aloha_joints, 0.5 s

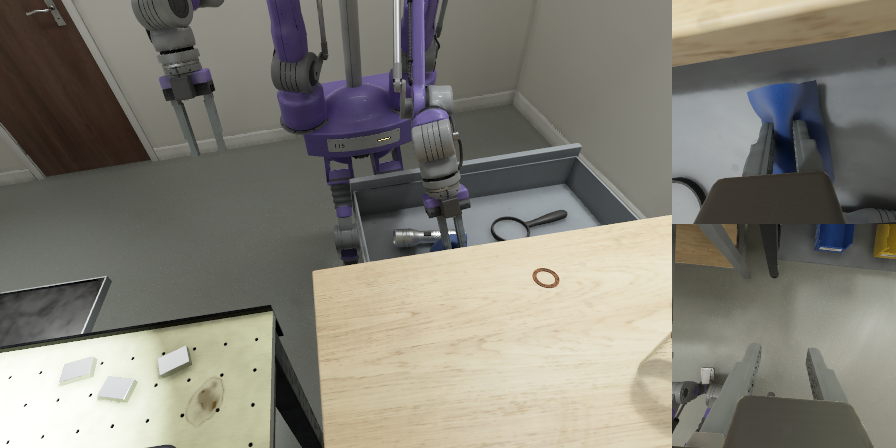R joints 25 -3 87 10 69 -27, 417 -345 309, 26 0 -97, 0 -100 0, 40. L joints -11 29 123 -16 60 14, 574 112 68, 41 14 -90, 0 -99 -16, 16. Torso joints 272. Camera 1061 -115 682, -71 -1 -70, 10 99 -12
[-0.187, 0.508, 2.155, -0.281, 1.047, 0.238, 0.20, 0.434, -0.047, 1.516, 0.181, 1.198, -0.471, 0.50, 0.272]

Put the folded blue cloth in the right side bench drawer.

[-0.199, 0.505, 2.149, -0.307, 1.053, 0.253, 0.11, 0.434, -0.047, 1.517, 0.182, 1.198, -0.472, 0.50, 0.272]
